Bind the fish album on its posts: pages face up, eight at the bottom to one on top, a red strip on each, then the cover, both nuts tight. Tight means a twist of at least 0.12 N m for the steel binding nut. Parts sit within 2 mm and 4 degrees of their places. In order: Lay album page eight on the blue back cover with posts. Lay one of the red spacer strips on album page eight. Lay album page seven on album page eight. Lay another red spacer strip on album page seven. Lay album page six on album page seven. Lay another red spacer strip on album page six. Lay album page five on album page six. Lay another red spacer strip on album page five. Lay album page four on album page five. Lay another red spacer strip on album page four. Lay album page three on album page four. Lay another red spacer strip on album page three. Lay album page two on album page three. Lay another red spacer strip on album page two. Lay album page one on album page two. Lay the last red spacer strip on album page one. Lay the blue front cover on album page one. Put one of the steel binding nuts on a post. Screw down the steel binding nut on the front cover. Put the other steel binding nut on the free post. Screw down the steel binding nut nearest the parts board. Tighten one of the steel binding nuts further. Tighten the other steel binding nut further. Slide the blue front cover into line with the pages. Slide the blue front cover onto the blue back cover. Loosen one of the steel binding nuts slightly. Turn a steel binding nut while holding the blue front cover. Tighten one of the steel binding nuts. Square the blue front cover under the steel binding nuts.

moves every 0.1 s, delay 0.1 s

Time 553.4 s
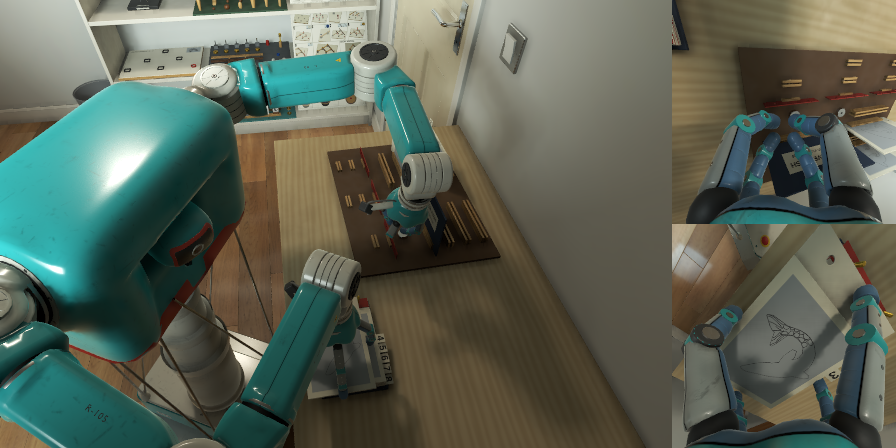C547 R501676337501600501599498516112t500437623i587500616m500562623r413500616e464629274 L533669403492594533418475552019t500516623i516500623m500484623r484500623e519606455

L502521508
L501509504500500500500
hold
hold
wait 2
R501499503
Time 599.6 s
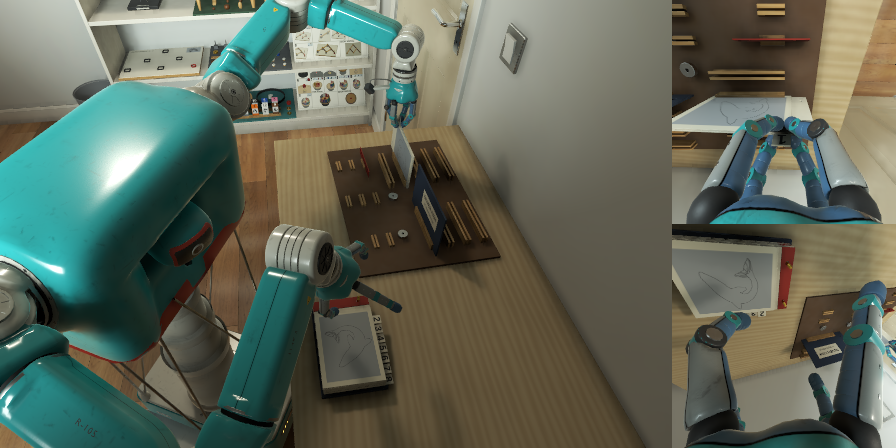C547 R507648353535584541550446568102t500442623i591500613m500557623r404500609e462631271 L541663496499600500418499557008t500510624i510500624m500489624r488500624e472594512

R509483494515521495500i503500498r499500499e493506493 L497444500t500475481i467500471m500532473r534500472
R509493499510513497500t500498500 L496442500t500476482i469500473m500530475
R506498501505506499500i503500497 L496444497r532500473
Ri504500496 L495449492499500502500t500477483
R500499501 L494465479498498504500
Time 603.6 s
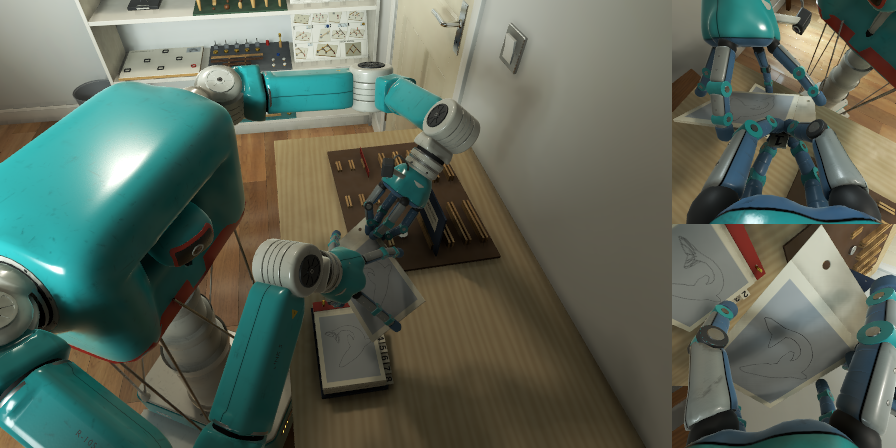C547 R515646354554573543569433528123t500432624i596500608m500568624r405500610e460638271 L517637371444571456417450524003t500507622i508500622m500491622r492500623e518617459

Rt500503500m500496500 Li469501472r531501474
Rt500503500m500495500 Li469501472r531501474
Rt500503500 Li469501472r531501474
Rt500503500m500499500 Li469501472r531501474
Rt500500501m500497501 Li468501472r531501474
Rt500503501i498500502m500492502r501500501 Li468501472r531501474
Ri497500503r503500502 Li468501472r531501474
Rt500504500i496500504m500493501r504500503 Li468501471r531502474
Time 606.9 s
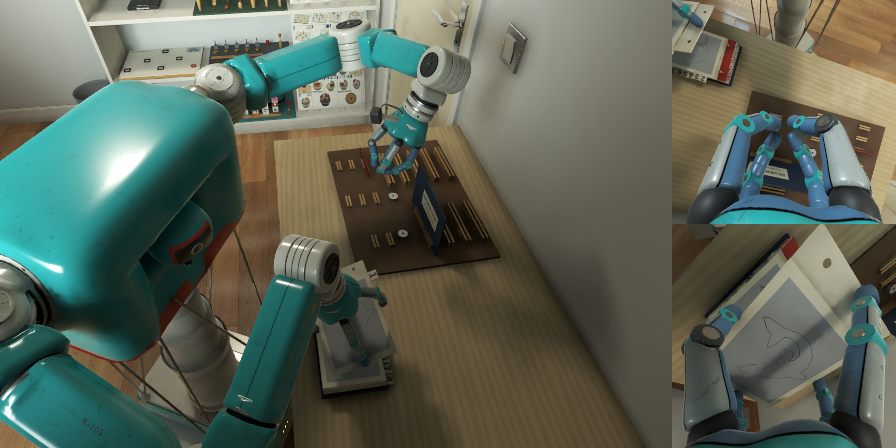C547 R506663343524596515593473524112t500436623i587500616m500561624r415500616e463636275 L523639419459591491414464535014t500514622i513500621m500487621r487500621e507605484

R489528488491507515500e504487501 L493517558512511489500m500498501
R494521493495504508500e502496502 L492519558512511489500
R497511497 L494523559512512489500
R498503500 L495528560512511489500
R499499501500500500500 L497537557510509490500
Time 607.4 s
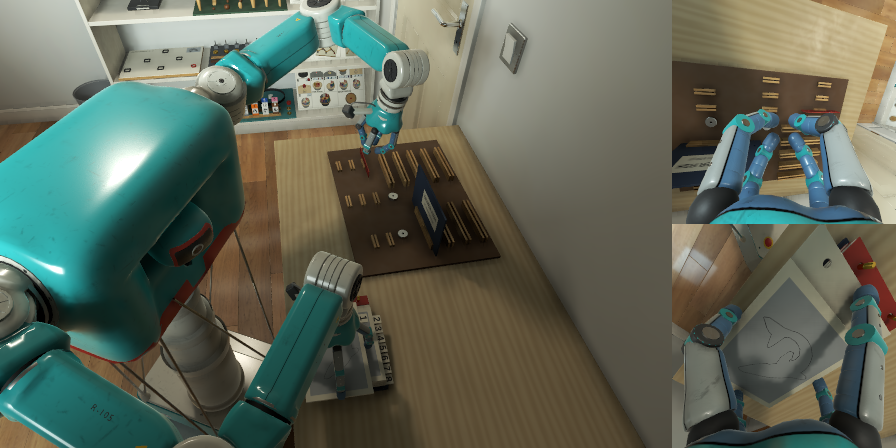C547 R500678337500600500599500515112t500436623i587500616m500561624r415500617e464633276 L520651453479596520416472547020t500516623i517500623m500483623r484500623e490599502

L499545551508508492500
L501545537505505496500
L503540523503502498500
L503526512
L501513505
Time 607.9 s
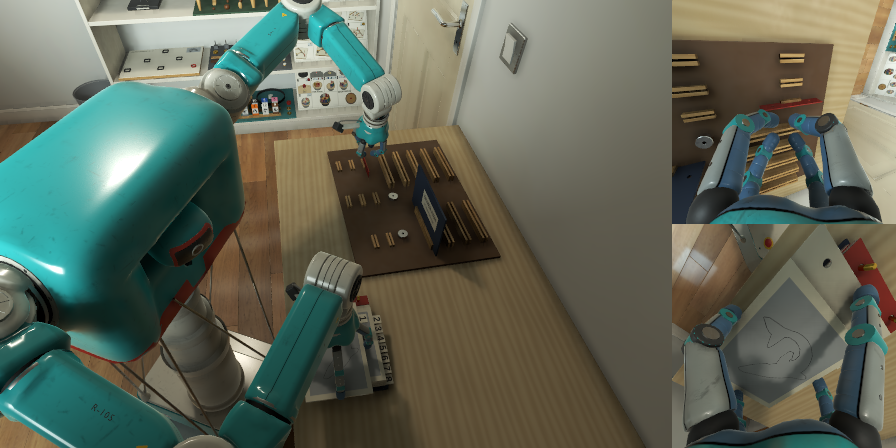C547 R500678338500600500599500515112t500436623i587500616m500561624r415500617e464633276 L521674477493594534419475553020t500516623i517500623m500483623r484500623e479598510

hold
hold
L499498500
hold
hold
R502498503
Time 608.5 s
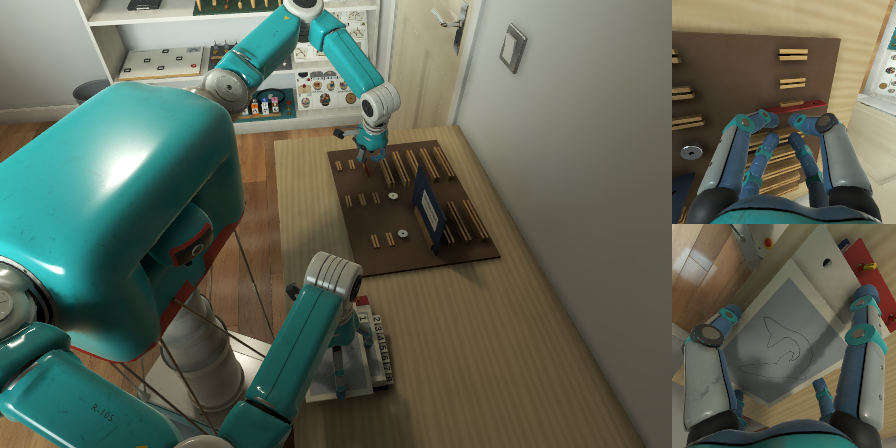C547 R500678338500600500599500515112t500436623i587500616m500561624r415500617e464633276 L521678478494594534419475553020t500516623i517500623m500483623r484500623e479600510

R504499506
R508500512499500499500
R511501516499499498500
R511501516
R509500514
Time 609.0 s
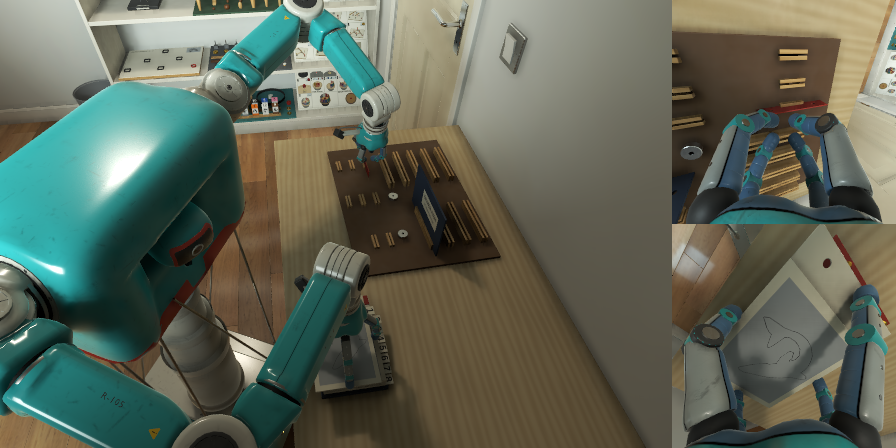C547 R505679343501600499599499516112t500436623i587500616m500561624r415500617e467633281 L521678478494594534419475553020t500516623i517500623m500483623r484500623e479600510

R505499509
R502499503
R500499500
R499500498
R498500501
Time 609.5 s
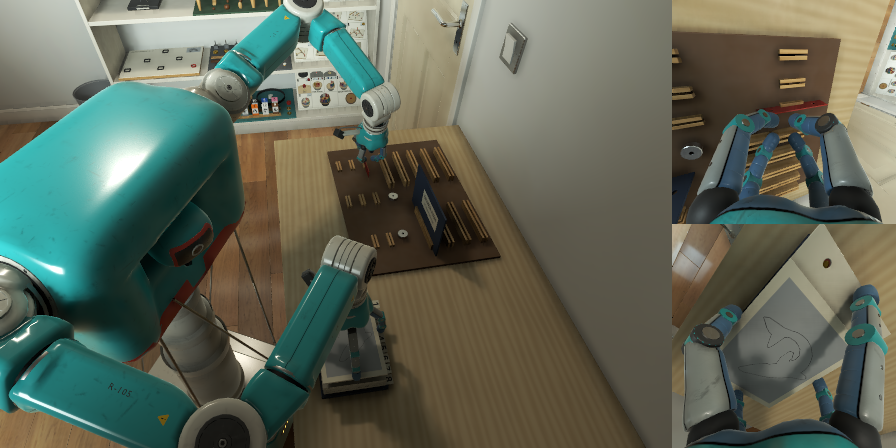C547 R507680346502600499599499516112t500436623i587500616m500561624r415500617e469632286 L521678478494594534419475553020t500516623i517500623m500483623r484500623e479600510

R499499503
R500499501
R501499498
R500499499
R499498503
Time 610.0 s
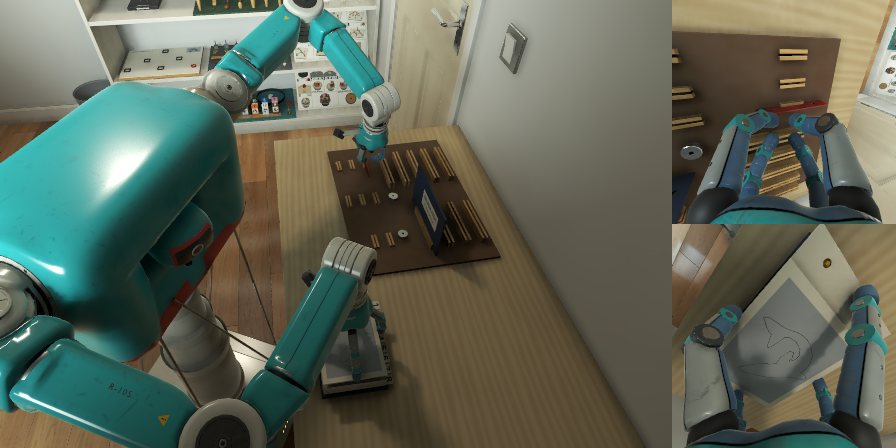C547 R507681346502600499599499516112t500436623i587500616m500561624r415500617e469633286 L521678478494594534419475553020t500516623i517500623m500483623r484500623e479600510

R500498501
R501498497
R499499498
R498501501
hold
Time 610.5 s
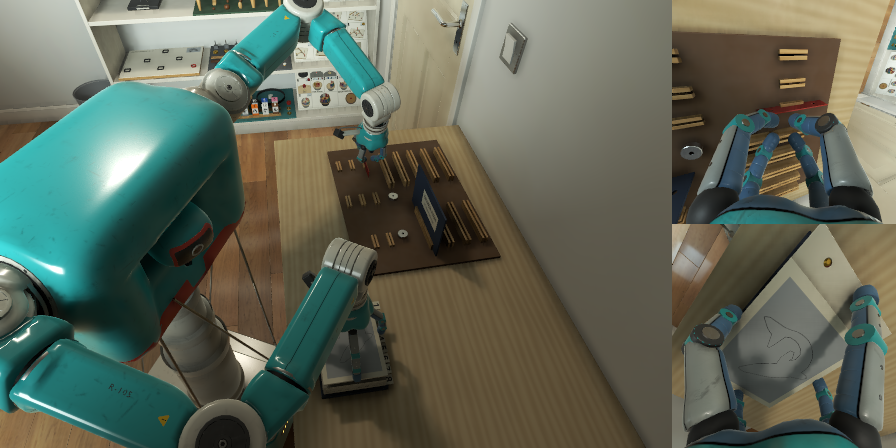C547 R507681346502600499599498516112t500436623i587500616m500561624r415500617e469633286 L521678478494594534419475553020t500516623i517500623m500483623r484500623e479600510

hold
hold
R499500501
R499502501
R500502499
R501500498
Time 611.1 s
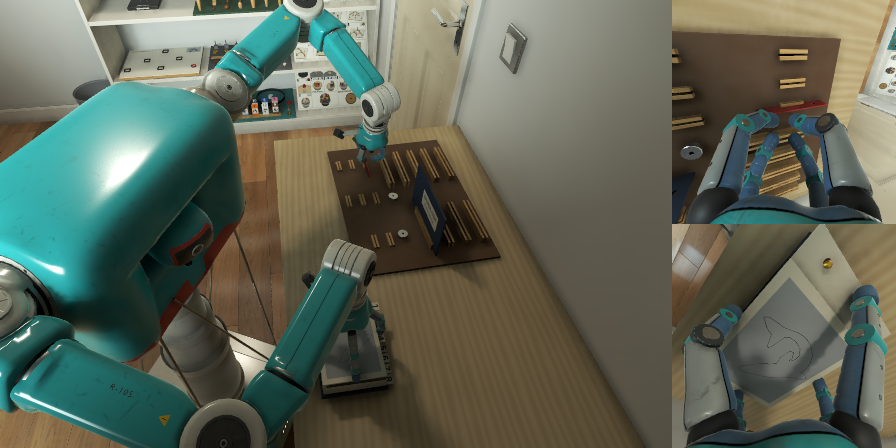C547 R507682346502600499599499516112t500436623i587500616m500561624r415500617e468634286 L521678478494594534419475553020t500516623i517500623m500483623r484500623e479600510

R500499501
R499499503
R499499501
R499499498
R498499499
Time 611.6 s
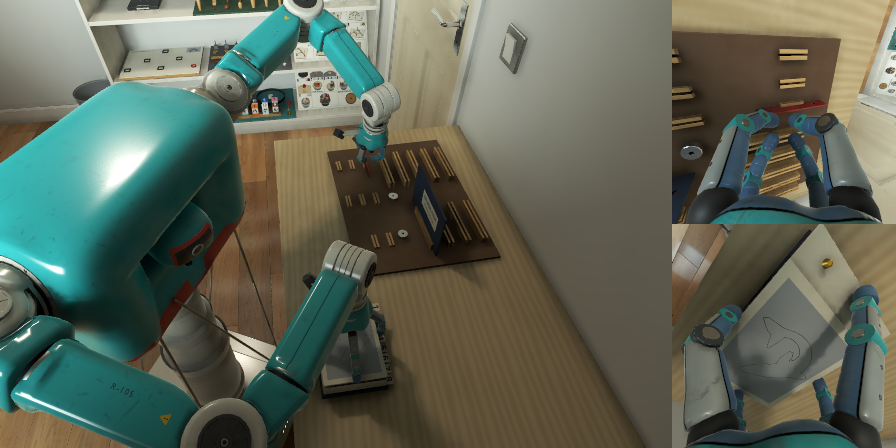C547 R507683346502600499599499516112t500436623i587500616m500561624r415500617e468634286 L521678478494594534419475553020t500516623i517500623m500483623r484500623e479600510

R498498502
R499498501
R499499498
hold
R500499501
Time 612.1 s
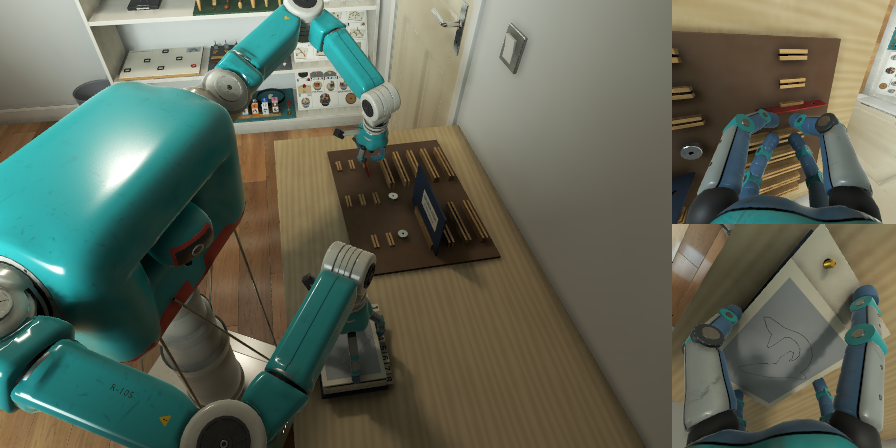C547 R507684346502600499599498516112t500436623i587500616m500561624r415500617e468635286 L521678478494594534419475553020t500516623i517500623m500483623r484500623e479600510

hold
hold
hold
R499500500t500512502m500484501 L500504498500500498500
R500501500t500513502m500482501 L500511496500500497500
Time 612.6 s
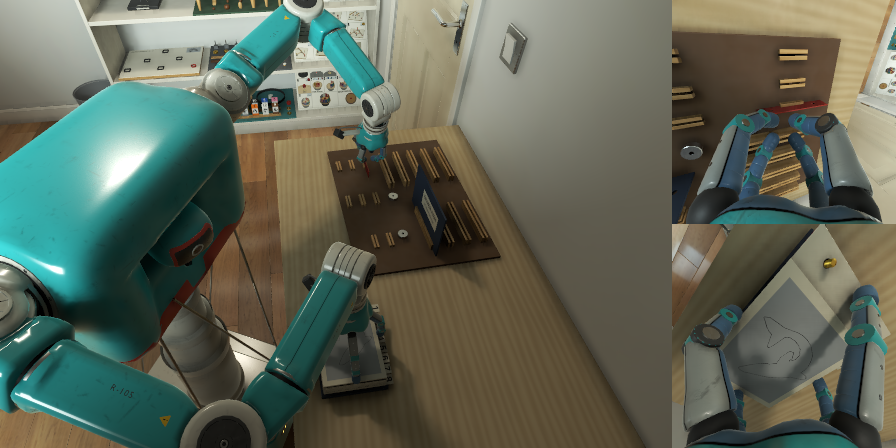C547 R507684346502600499599499516112t500437623i587500616m500561623r415500617e468635286 L521678478494594534419476553020t500516623i517500623m500483623r484500623e479600510

Rt500504501m500494501 L499517497500500497500
R499499501t500498500m500501500 L499520499t500496500i496500500m500504500r503500500
Rt500497500m500503500 L499518499i495500500m500505500r504500500
R499498500t500496500m500504500 L499513500t500495500i495500500m500505500r504500500
R499492500t500496499m500505500 L499506500t500495500i494500500m500505500r504500500
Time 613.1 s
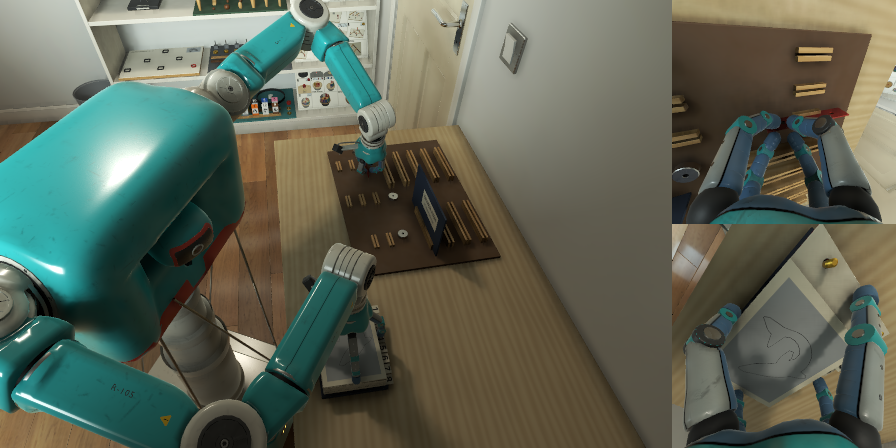C547 R507685346502600499599499516115t500434624i587500616m500563623r415500617e468635286 L521689477497594534418478553013t500513623i514500623m500486623r486500623e482604509

R499484499500498499500t500493499i504500497m500508500r495500496 Lt500495500i494500500m500505500r504500500
R500473498503492497500i507500495m500507500r492500495 Lt500495500i494500500m500505500r505500500
R500465496506485496500t500502501i509500493m500495500r489500492 L499497500t500495500i494500500r505500500
R500465493509476494500t500515500m500488500 L499491500t500496498i492500496m500507496r506500497
R500468491511469492500t500514500 L499483500t500487491i479500485m500521486r519500487
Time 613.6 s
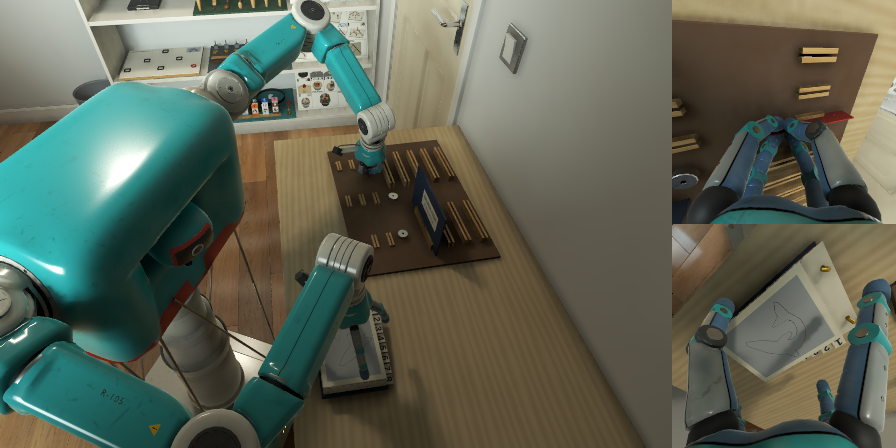C547 R507673345506600506594492532124t500430623i594500611m500567624r405500610e468631282 L521689477497594534418478553005t500508624i508500625m500490624r490500624e482605509

R500469489512466492500t500510499m500490499 L498471497t500479483i469500473m500531474r529500475
R500470489513465492500t500505500m500489500 L497462492500499500500t500477481i467500469m500532471r531500473
R500470490513464491500t500504500m500489500 L496452479498496502500t500478483i468500471m500531473r529500475
R500470490513464490500t500505500m500488500 L494445464495492504500t500479484
R501470491513465491500t500506500m500488497 L494449448492487506500t500480484
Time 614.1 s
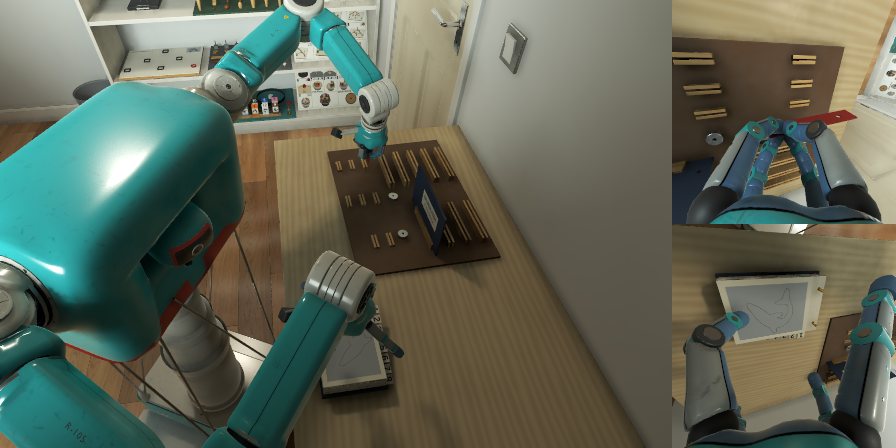C547 R508656340509593535553466578091t500445623i596500609m500550623r405500610e461628268 L520670470494595531416478550000t500505621i506500623m500493622r493500622e480599509

R501473492512465491500t500508500m500488494 L496459438489483509500
R501480496511467492500t500508500m500488490 L498475435487481510500
R501488501510472493500t500508498m500488490 L498489437487480510500e532511474
R499495504507481495500t500507497m500489494 L498495438487479510500e529512473
R498500505504490497500t500509493m500496497 L499496438487479510500
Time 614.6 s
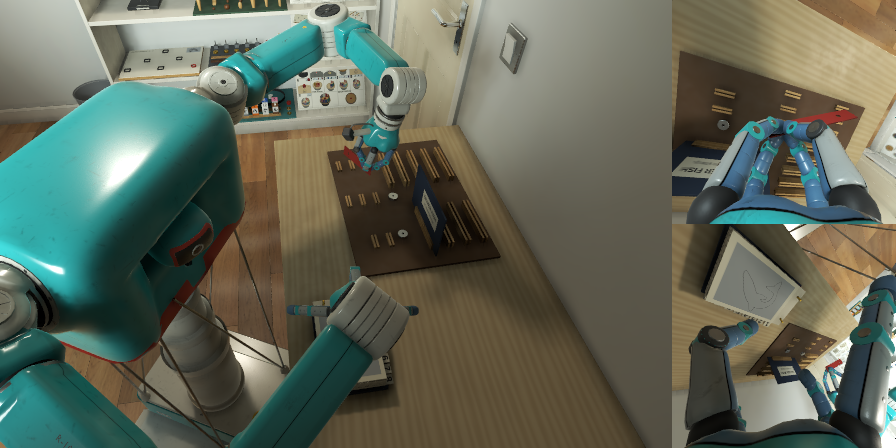C547 R508646338496583556496444583060t500457622i596500609m500531613r405500610e459629266 L518655435472596505407472525000t500506621i506500623m500493622r493500622e496603498

Rt500512490m500496499 L499497439487480510500
Rt500513491 L499497440487480509500
Rt500509495 L498497439486479509500
Rt500504500m500497499r499500499 L498498439486479509500
Ri498500501m500489495r501500500 L499498440487480509500
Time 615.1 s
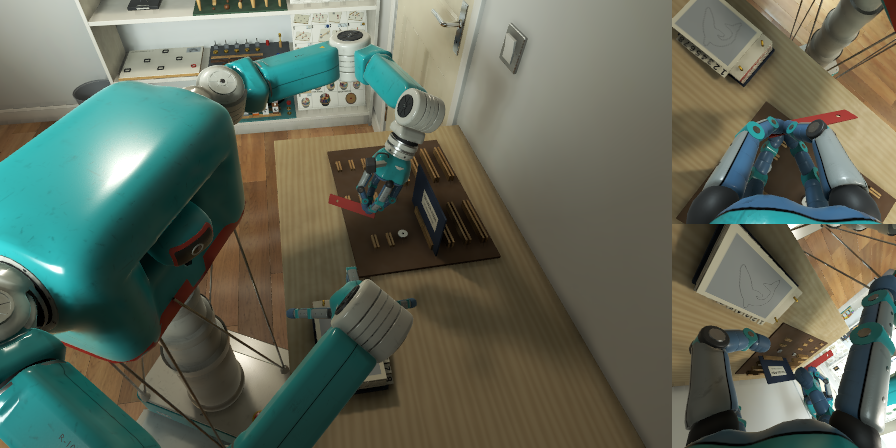C547 R508646339494582557491443581039t500473612i596500609m500526611r405500610e459631267 L517654400460586468410457497000t500506621i506500623m500493622r493500622e508612484

Rt500497500i500500499m500499500r499500499 L499498440487480509500e511516478
Rt500502498i501500499m500502501r498500498 L498498439486479509500e510515477
Rr498500498 L498499439486479509500e509517476
Rt500503499r497500497 L498499440487480509500e508517475
L498499444487481509500
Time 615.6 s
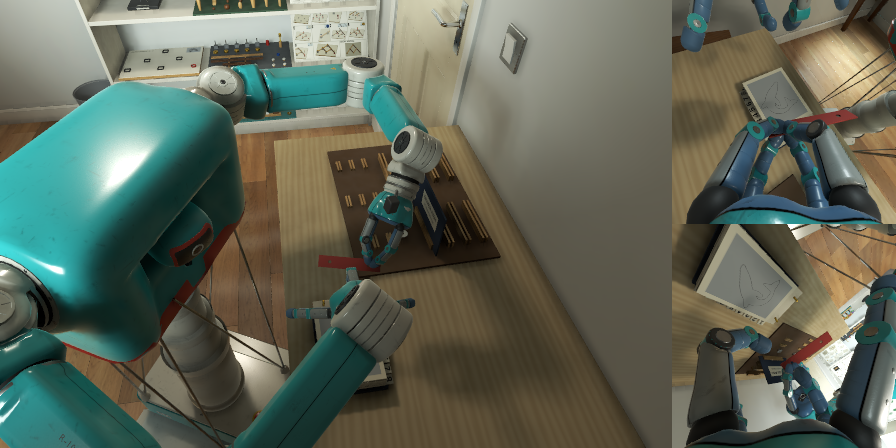C547 R508646339494582557491443581036t500475611i597500608m500524611r407500611e460631267 L517653365465567434425438477000t500506621i506500623m500493622r493500621e514621471

L498498457490485506500
L498499471493489504500
L499499485
L499499496498498500500
hold
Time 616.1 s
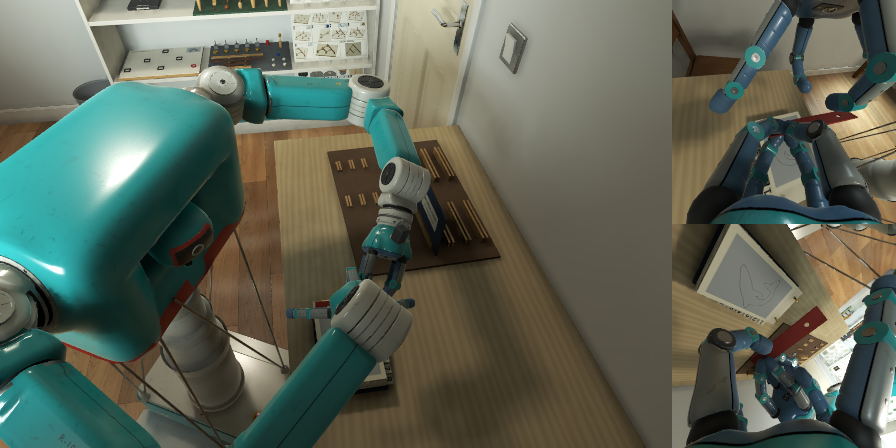C547 R508646339494582557491443581036t500475611i597500608m500524611r407500612e460631267 L516653347474554420437428472000t500506621i506500623m500493622r493500621e516627461

hold
hold
hold
R499502503499500500500
R499506506
R498511509498501501500
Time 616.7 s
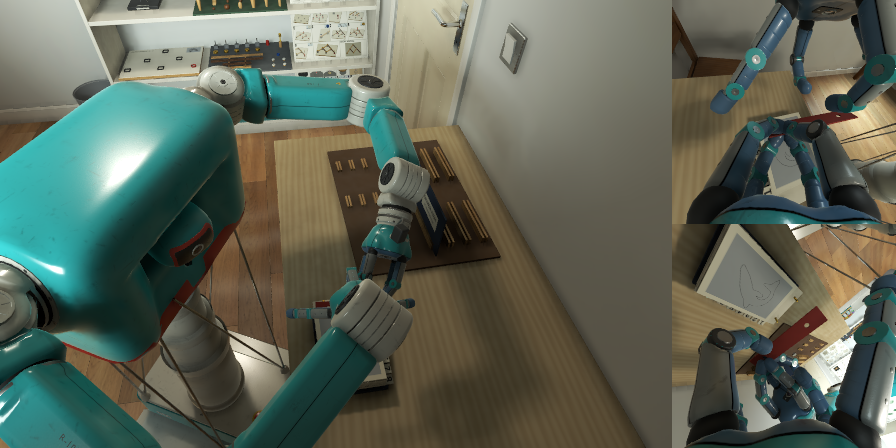C547 R508647340494582557491443582036t500475611i597500608m500524611r407500612e460631267 L516653347475553419437428472000t500506621i506500623m500493622r493500621e516627462

R497513510497502502500t500504500m500496500
R498509508t500505500
R498504504m500495500
R499501501t500503500m500495500 Lt500480485i468500470m501531473r529500476
Rt500503500m500495500
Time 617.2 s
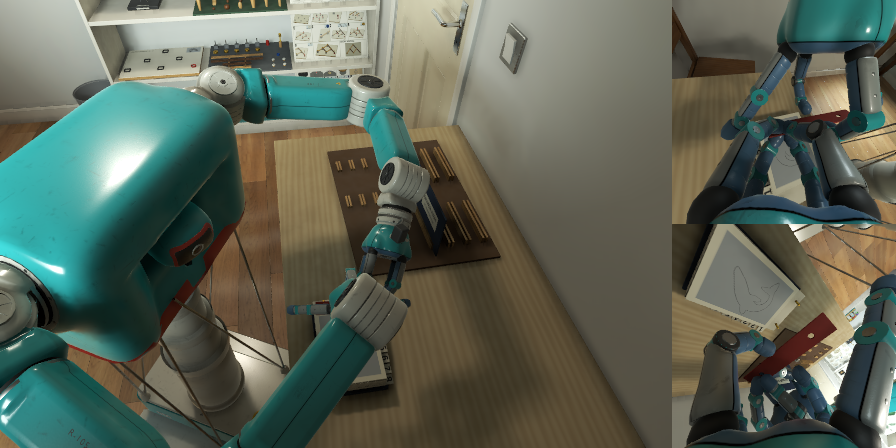C547 R507652344493584554494445583028t500480611i597500608m500521611r407500612e461633269 L516653347475553419436428472000t500506621i506500623m500493622r493500621e516627462

Rt500503500m500495500
Rt500504500m500495500
Rt500504500m500495500
Rt500504500m500495500
Rt500500499m500499499
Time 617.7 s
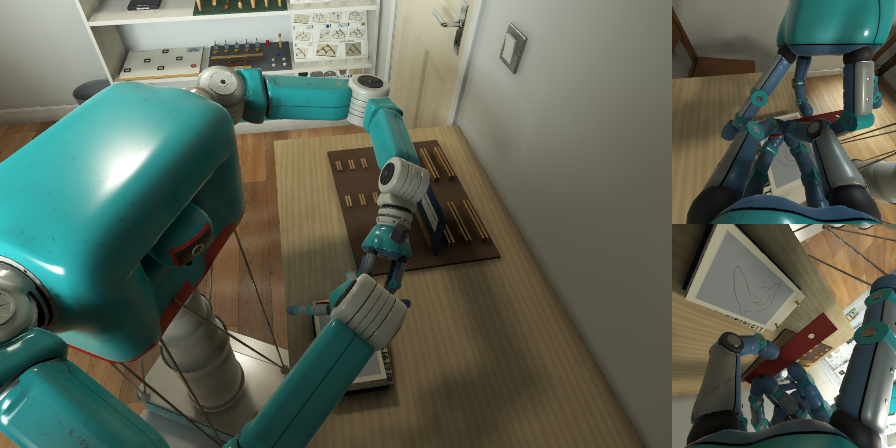C547 R507652344493584554494445583017t500484611i597500608m500515611r407500612e461633270 L516653347475553419436428472000t500506621i506500623m500493622r493500622e516627462

Rt500502498i498500502m500496497r497500498
Rt500504496i495500504m500492494r501500500 Lt500485490i474500479m501525481r523500483
Rt500506496i495500504m500491494r504500503 Lt500494497i490500494m500510495r508500495
Ri495500504r505500504 Lt500501500i501500500m500499500r499500500
Ri495500504r505500504 Lt500502500i502500500m500498500r498500500
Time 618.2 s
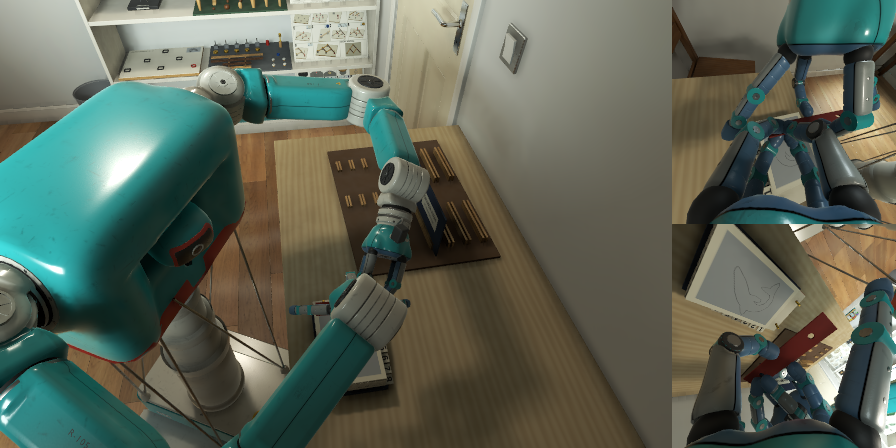C547 R507652344493584554494445583017t500484611i593500612m500514611r408500612e461633270 L516653347475553419436428472000t500506622i506500623m500493622r493500622e516627462

Ri495500504r506500504 Lt500503500i503500500m500497500r497500500
Ri494500504r506500504 Lt500503500i503500500
Ri494500504r506500504 Lm500498500r498500500
Ri494500504r506500503 Lt500502499m500498499
Ri494500503 L500498501t500500499
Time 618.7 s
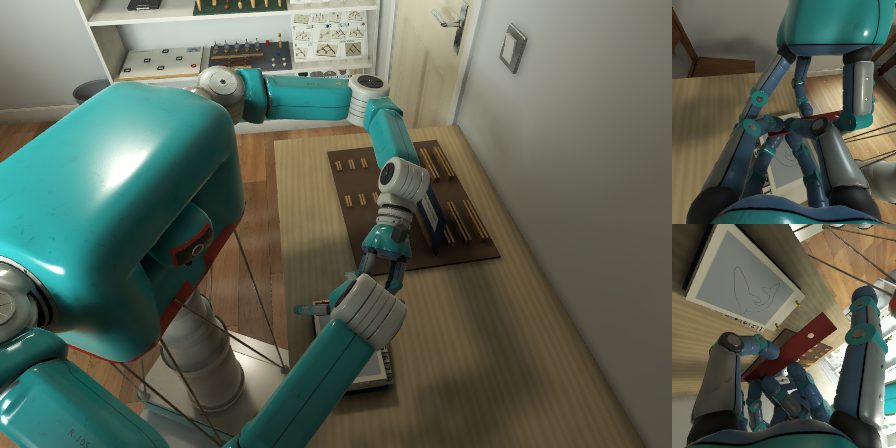C547 R507652344493584554494445583017t500484611i585500617m500514611r416500618e461633270 L516653347475553419436428472008t500510622i510500623m500489623r489500622e516627462

L501495506i501500500m500499500r501500500
Rr504500502 L503490514t500501501i503500500r500500501
Ri496500502r504500502 L507485529501502499500t500502502m500499501r499500501
R499500502499500500500 L512483542503504497500r498500501
R498504508495499500500 L516486551505510492500t500502501
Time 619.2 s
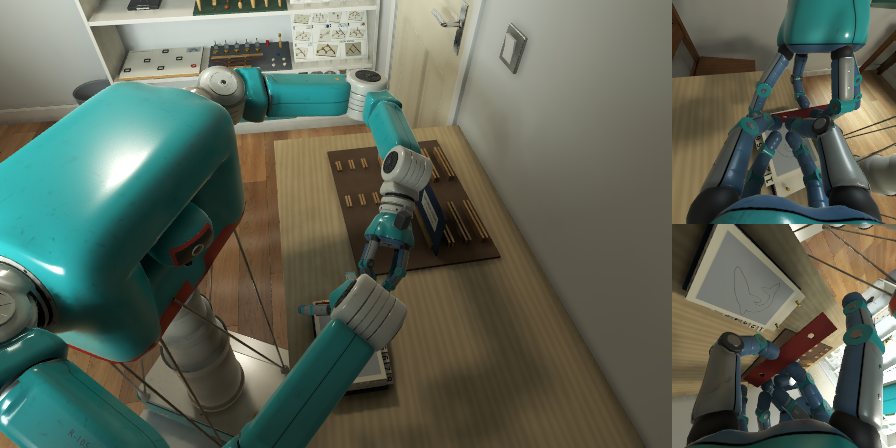C547 R507652344493584554494445583017t500484611i579500620m500514611r423500621e461633270 L518649354474554420436429472011t500512622i512500623m500487623r488500623e515625467

R498510517490499499500 L519491554508516488500t500505500i504500500m500496500r495500500
R498520531483498497500 L521496554510521485500t500506500i505500500m500495500r494500500
R497530542476496495500 L521498552512524483500e497480509
R497536547473496495500 L520500552512524483500t500502500r497500500
R497538545473496495500 L520500552512524482500
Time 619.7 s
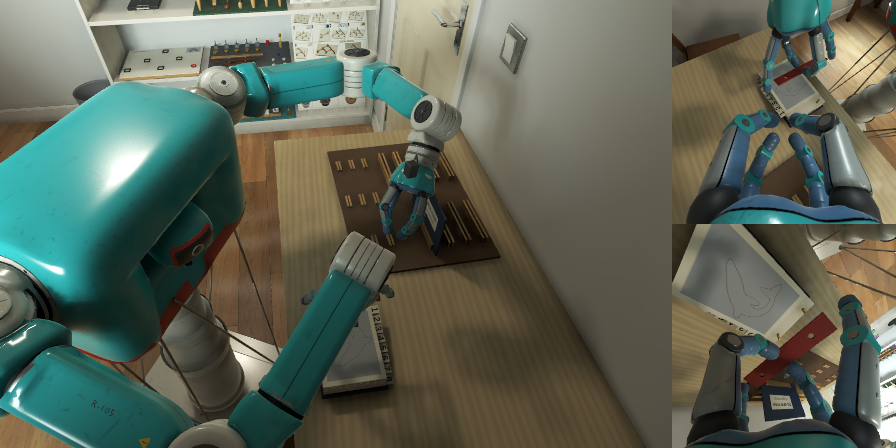C547 R507662356495595531489468594017t500484611i576500622m500514611r424500622e468629283 L529646383467572439415450486022t500518623i517500623m500483623r483500623e511617478

R497533533480497496500 L520501551513524482500
R497525520488498497500 L520501551513524482500
R499514508 L520501550513524482500
R499504503499500499500 L520501551513524482500
L519503551512523482500
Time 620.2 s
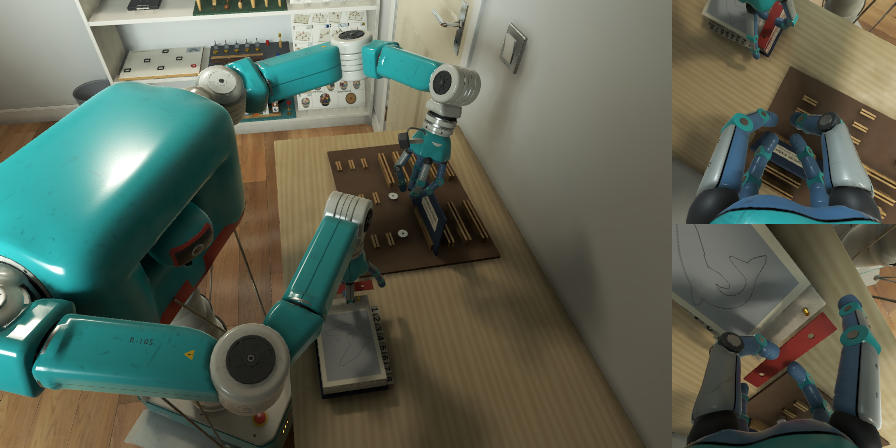C547 R506679370500600500483500599017t500484611i576500622m500514611r424500622e474628307 L541648413475593473404480521023t500518623i518500623m500482623r482500623e509610483

L518506550512523483500e487491518
L516510544511520485500e487492517
L513512534508516488500
L508509520505510493500
L503503509502504497500
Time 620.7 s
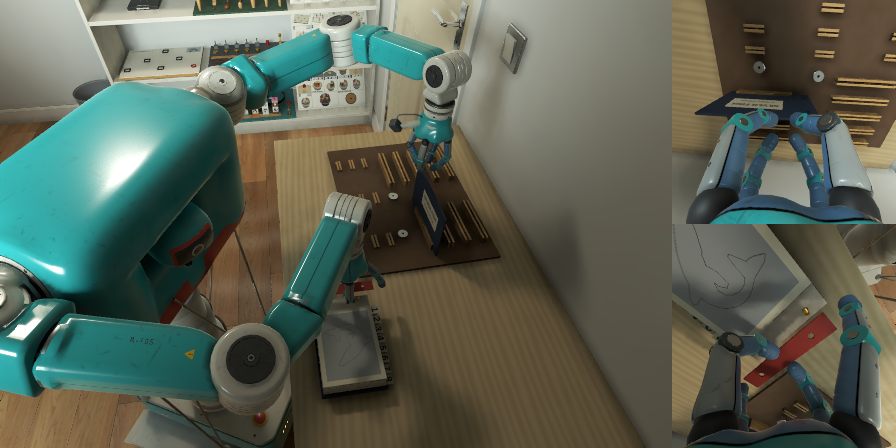C547 R506679371500600500484500599017t500484611i576500622m500514611r424500622e474628307 L551653438498600498416499555023t500518623i518500623m500482623r481500623e502606492

L500500502501501499500
hold
hold
hold
R498500497
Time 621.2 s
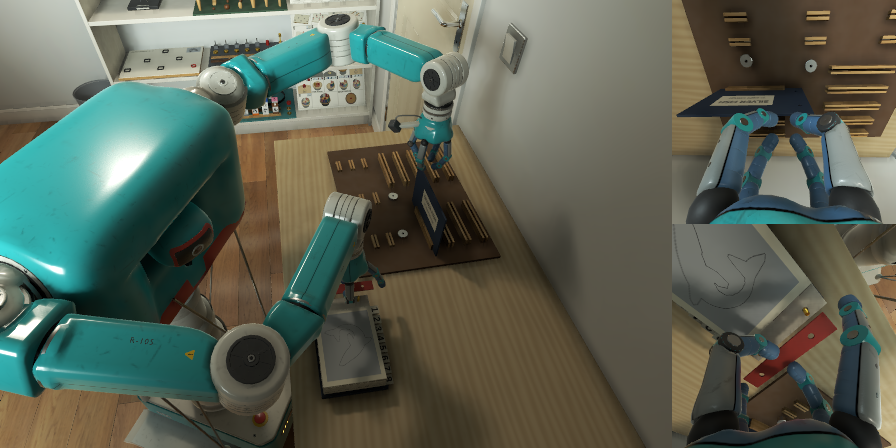C547 R506679371500600500484500599017t500484611i576500622m500514611r424500622e474628307 L552654440500600501419500558023t500518623i518500623m500482623r481500623e501607492

R497502495501501500500
R496504492502501499500
R495504491502501499500
R496502494e499499491
R498500497e499498494
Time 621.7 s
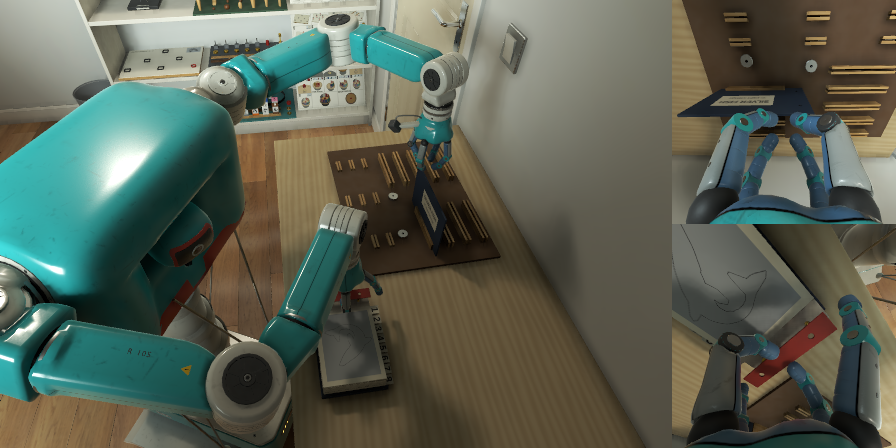C547 R504682367501600502485498599017t500484611i576500622m500514611r424500622e473630302 L552654440500600501418500558023t500518623i518500623m500482623r481500623e501607492

R500500498
hold
R500500501
R498499503
R498499501
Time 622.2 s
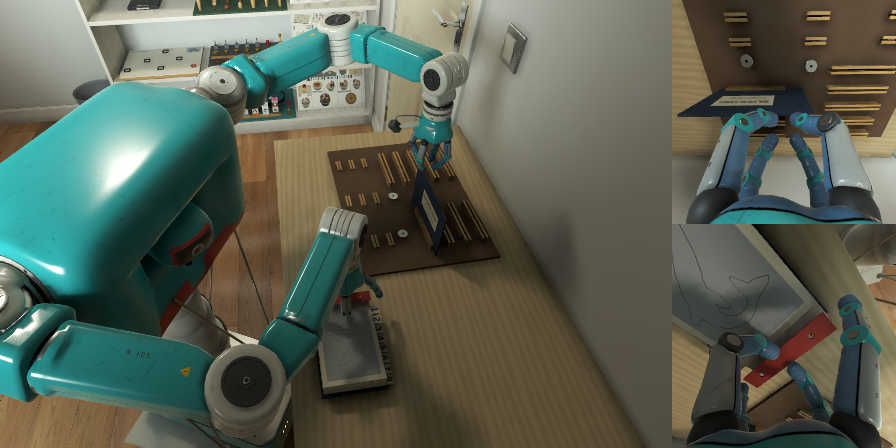C547 R505682366501600502485498599017t500484611i576500622m500514611r424500622e473630301 L552654440500600501418500558023t500518623i518500623m500482623r481500623e501606492

R499499498
R499499500
R499499502
R499499500
R499498498
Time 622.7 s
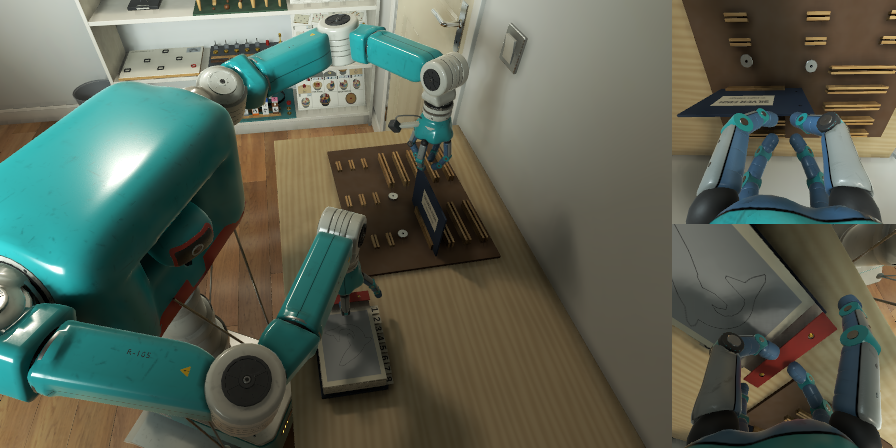C547 R504683367501600502485498599017t500484611i576500622m500515611r424500622e473630301 L552654440500600501418500558023t500518623i518500623m500482623r481500623e501606492

R499499499
R500500501
hold
hold
hold
R499501501
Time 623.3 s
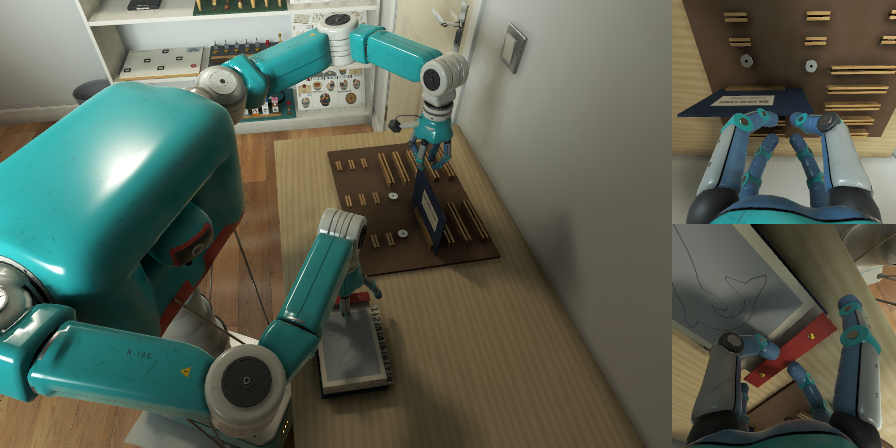C547 R504683367501600502485498599017t500484611i576500622m500515611r424500622e473630301 L552654440500600501418500558023t500518623i518500623m500482623r481500623e501606492

R499503500
R500502499
R501501499
R500500501
R499500503
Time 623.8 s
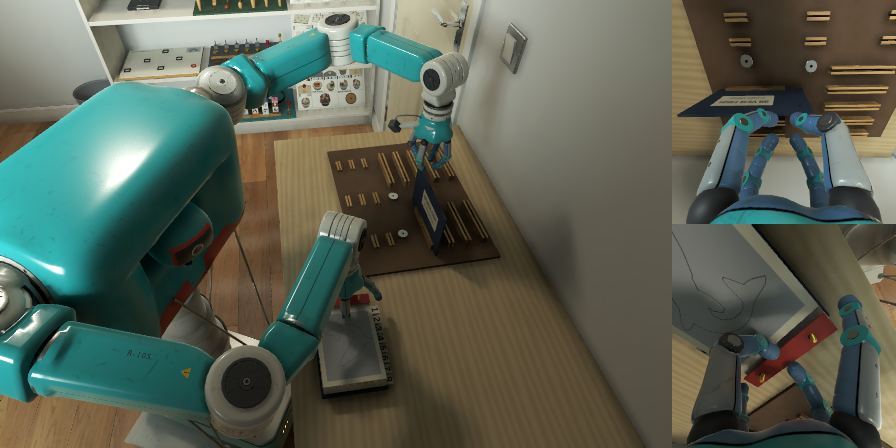C547 R504685366501600502485498599017t500485611i576500622m500515611r424500622e472631301 L552654440500600501418500558023t500518623i518500623m500482623r481500623e501606492

R499499501
R499499498
R499499500
R498499502
R498499500
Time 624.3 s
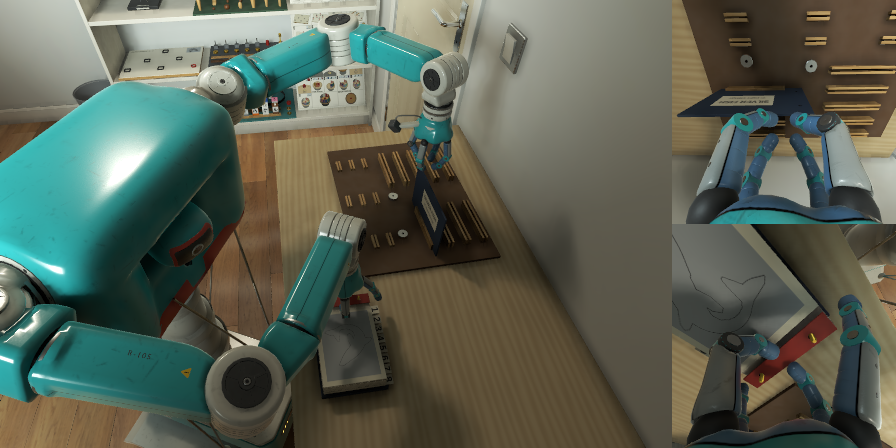C547 R504685367501600502485498599017t500484611i576500622m500514611r424500622e472632301 L552654440500600501418500558023t500518623i518500623m500482623r481500623e501606492

R499499498
R500498499
R500498501
hold
hold
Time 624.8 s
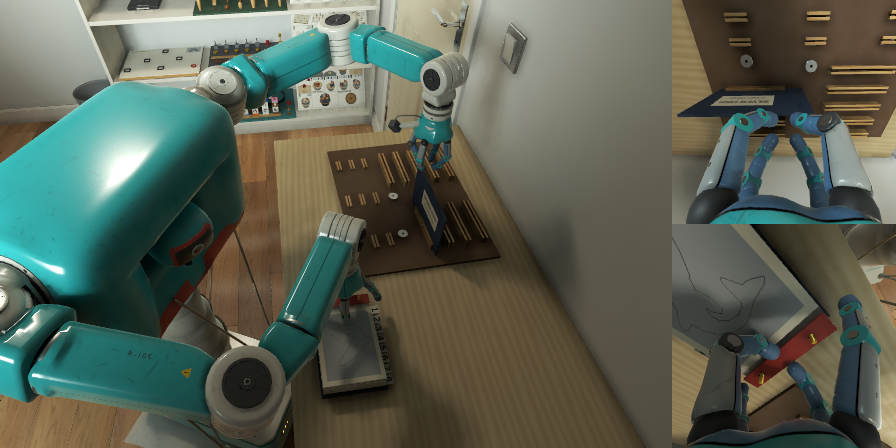C547 R504685367501600502485498599017t500485611i576500622m500515611r424500622e472632301 L552654440500600501418500558023t500518623i518500623m500482623r481500623e501606492

hold
Rt500503498m500495497 L499505501
R500497500t500500501m500499500 L499513501500499500500
R500492500t500498500m500502500 L499519501
R500484499501502499500t500497500m500503500 L499520501499499500500t500496500i496500500m500504500r504500500
R500471496505507498500t500495500i503500499m500506500r497500499 L499515500t500495500i495500500m500505500
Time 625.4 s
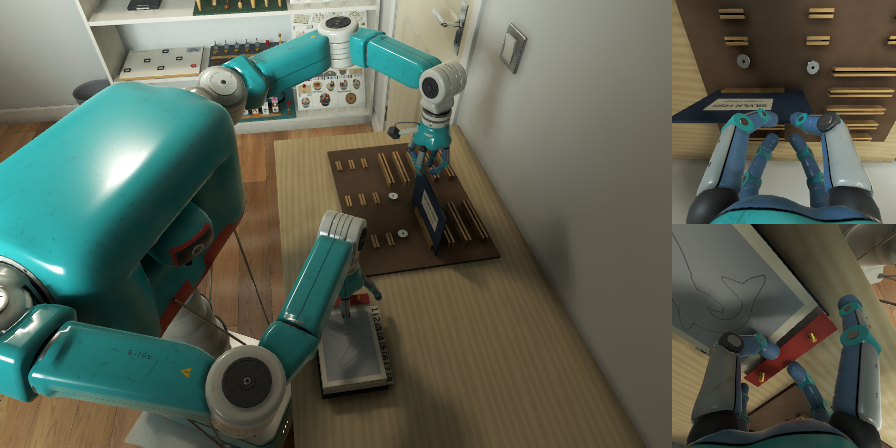C547 R504684367501600502485498599017t500484612i576500622m500515611r424500622e473631301 L552660441500600501418500557023t500518623i518500623m500482623r481500623e501609493

R500460492509513497500t500497500i511500494m500504500r489500494 L499508500t500495500i495500500r505500500
R500458486514520496500t500490500i512500493m500511500r488500493 Lt500495500i495500500m500505500r505500500
R500461482519527495500t500486504i511500493m500518506r489500493 Lt500495500i495500500m500505500r505500500
R501461480521530494500t500481510i510500493m500520510r489500492 Lt500495500i494500500m500505500r505500500
R501461481522531494500t500477510i508500493m500523509r491500493 L499497500t500495500i494500500m500506500r505500500
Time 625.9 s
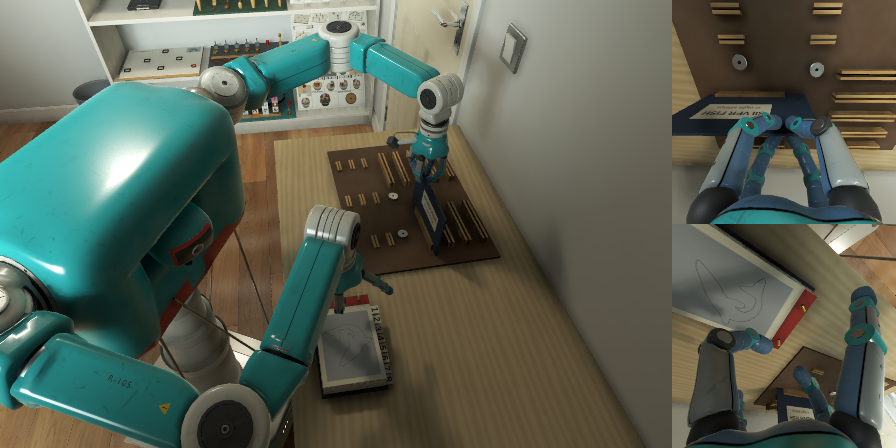C547 R505665361512597522515477596040t500473612i587500616m500526613r413500616e470628286 L552665441500600500418500557010t500511623i512500624m500488623r488500623e501611493

R501460482522531493500t500474507i506500495m500527506 L498490501t500499499i498500499m500502499r502500499
R501462482522531494500t500471503m500530503 L498480500t500490494i485500491m500516491r515500491
R504467485521530494500i503500497 L497463499t500481487i473500479m500528479r527500480
R507474489519527494500t500486500m500515500r499500499 L496450500t500476481i467500470m500534470r532500472
R508485494514520496500t500493499 L496443500t500477483i468500472m500532472r531500474
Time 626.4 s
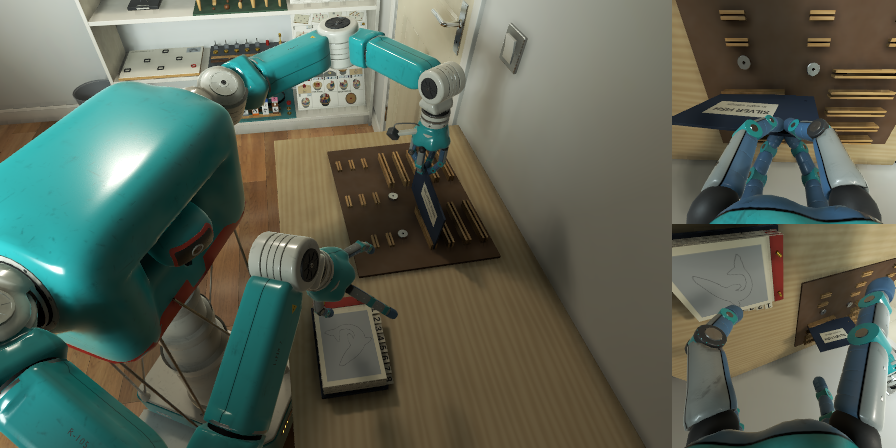C547 R507645352543579543556439556119t500434624i595500610m500566624r405500609e460633268 L551656440500600500418500557004t500508623i508500623m500491623r491500622e501608493

R507494499509512498500m500503500 L495444497500499501500
R505498502504506499500i502500498 L491456487499498504500t500479484
L486470476497496508500e508484485
Ri502500498 L482485465495493511500e510487482
Re500497498 L479496456493491513500
